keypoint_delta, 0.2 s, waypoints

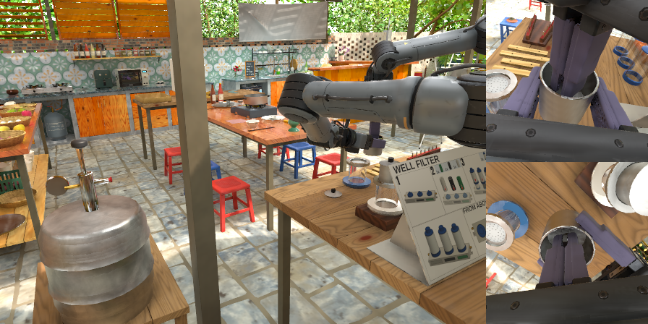R 447 311 1148, -1 100 0, -18 0 -98, 5. L 448 322 1149, 85 26 47, 48 0 -88, 60. Base. Camera 1354, -1 32 95, 100 3 0

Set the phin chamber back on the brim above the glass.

R501501500506500511494499487 L500499500496501509505501492 B500500500
